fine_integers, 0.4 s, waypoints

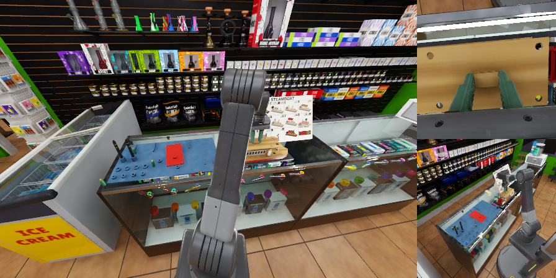R 548 -213 120, -20 -4 -98, -22 98 0, 31. Head 4 36. Camera -81 5 579, 81 6 -59, 7 -100 0
54809,-21321,12009,3223,-29169,283,3098,691,6282

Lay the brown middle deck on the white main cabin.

54454,-21366,10809,3209,-29156,399,2053,710,6283
